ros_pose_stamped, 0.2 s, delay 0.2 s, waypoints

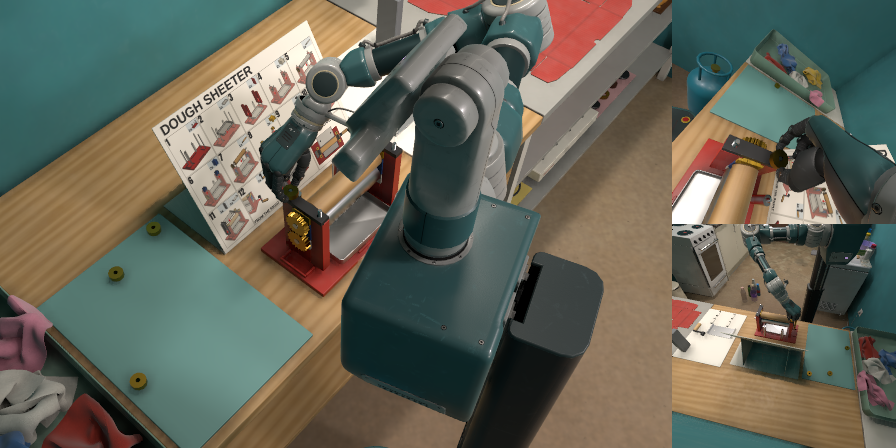R 389 -288 193, 0 0 -100, 44 90 0, 9, tips 7 30 124, 24 65 125, 7 44 73, -10 42 65, -21 40 59. Base. Camera -39 460 1220, 25 -55 -80, -91 -41 0
pose: {position: {x: 0.3889, y: -0.2885, z: 0.1925}, orientation: {x: -0.228, y: -0.974, z: -0.002, w: 0.000}}
gripper: {position: 0.0089}
thumb: {thumb_x: 0.0070, thumb_y: 0.0304, thumb_z: 0.1239}
index: {index_x: 0.0236, index_y: 0.0649, index_z: 0.1252}
middle: {middle_x: 0.0068, middle_y: 0.0439, middle_z: 0.0730}
ring: {ring_x: -0.0097, ring_y: 0.0415, ring_z: 0.0648}
little: {little_x: -0.0211, little_y: 0.0399, little_z: 0.0587}
base: {forward: 0.0000, left: 0.0000, turn_left: 0.000}

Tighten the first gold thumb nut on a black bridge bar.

pose: {position: {x: 0.3880, y: -0.2888, z: 0.1934}, orientation: {x: -0.225, y: -0.974, z: -0.002, w: 0.001}}
gripper: {position: 0.0000}
thumb: {thumb_x: 0.0184, thumb_y: 0.0374, thumb_z: 0.1221}
index: {index_x: 0.0166, index_y: 0.0569, index_z: 0.1232}
middle: {middle_x: 0.0068, middle_y: 0.0439, middle_z: 0.0722}
little: {little_x: -0.0209, little_y: 0.0399, little_z: 0.0588}
base: {forward: -0.0001, left: -0.0002, turn_left: 0.000}
